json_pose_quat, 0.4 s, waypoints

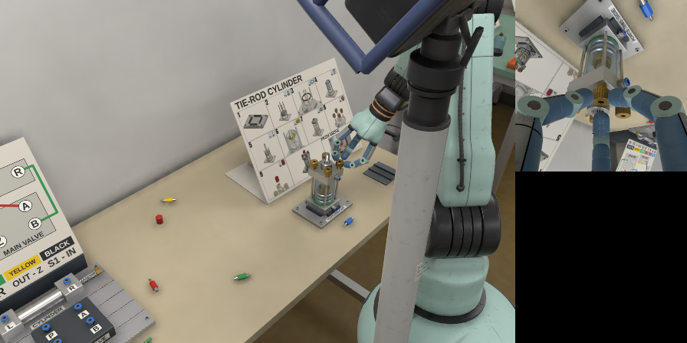R 384 -138 173, 29 38 -88, -52 83 18, 20, tips 0 -17 146, 15 8 145, -16 10 146. Base. Camera -307 653 916, 64 -47 -61, -60 -80 0
{"arm": {"position": [0.384, -0.138, 0.173], "rotation": [0.195, -0.247, 0.937, 0.149], "gripper": 0.020, "thumb": [0.000, -0.017, 0.146], "index": [0.015, 0.008, 0.145], "middle": [-0.016, 0.010, 0.146]}, "base": [0.000, 0.000, 0.000]}

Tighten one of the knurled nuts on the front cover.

{"arm": {"position": [0.382, -0.143, 0.183], "rotation": [0.197, -0.291, 0.926, 0.139], "gripper": 0.026, "thumb": [0.000, -0.021, 0.146], "index": [0.018, 0.011, 0.146], "middle": [-0.018, 0.010, 0.146]}}
